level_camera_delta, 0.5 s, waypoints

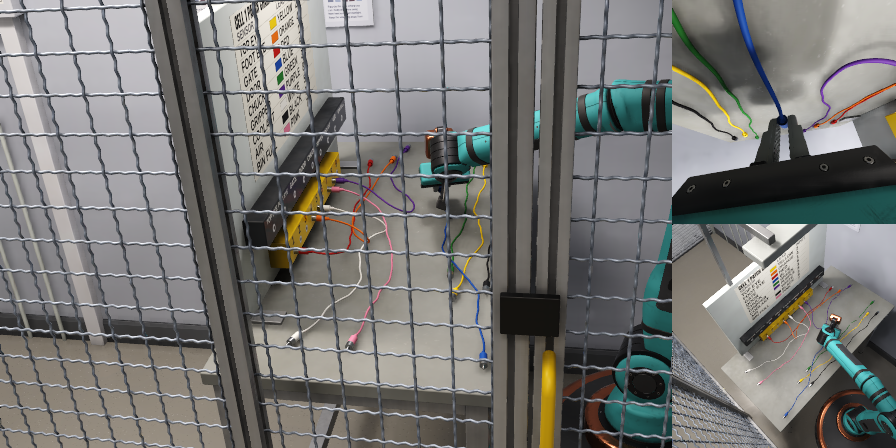R 174 848 1763, -3 68 73, -100 0 -5, 13. Camera 901, -4 47 88, 100 9 0

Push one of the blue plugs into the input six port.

R382471471500424501487
